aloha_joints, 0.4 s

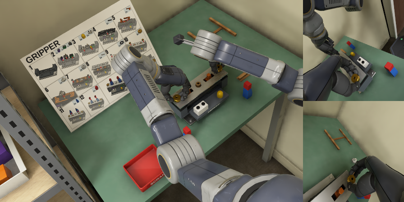R joints -2 47 -31 70 -16 -113 86, 572 -152 112, 0 0 -100, 37 -93 0, 18, tips 15 31 124, 24 63 125, 6 64 125, -10 40 60, -21 40 55. L joints -5 61 -11 38 47 -102 -92, 572 27 111, 0 -1 -100, 34 94 0, 18, tips 15 -30 124, 24 -63 126, 6 -63 125, -10 -40 60, -21 -39 55. Torso joints 596. Base. Camera 37 369 940, 55 -26 -79, -60 -79 -16
[-0.085, 1.069, -0.188, 0.661, 0.825, -1.775, -1.603, 0.19, 0.015, -0.030, 0.124, 0.024, -0.063, 0.126, 0.006, -0.063, 0.125, -0.010, -0.040, 0.060, -0.021, -0.039, 0.055, -0.044, 0.813, -0.542, 1.225, -0.287, -1.973, 1.508, 0.19, 0.015, 0.031, 0.124, 0.024, 0.063, 0.125, 0.006, 0.064, 0.125, -0.010, 0.040, 0.060, -0.021, 0.040, 0.055, 0.596, 0.000, 0.000, 0.000]

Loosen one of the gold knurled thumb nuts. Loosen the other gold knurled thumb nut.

[-0.069, 0.851, -0.132, 1.054, 0.712, -1.632, -1.108, 0.03, 0.017, -0.046, 0.119, 0.023, -0.054, 0.123, 0.006, -0.056, 0.122, -0.010, -0.041, 0.057, -0.021, -0.039, 0.053, 0.138, 0.697, -0.656, 1.469, -0.182, -1.760, 1.084, 0.03, 0.016, 0.045, 0.120, 0.023, 0.055, 0.122, 0.006, 0.057, 0.122, -0.010, 0.041, 0.056, -0.021, 0.040, 0.052, 0.596, 0.000, 0.000, 0.000]
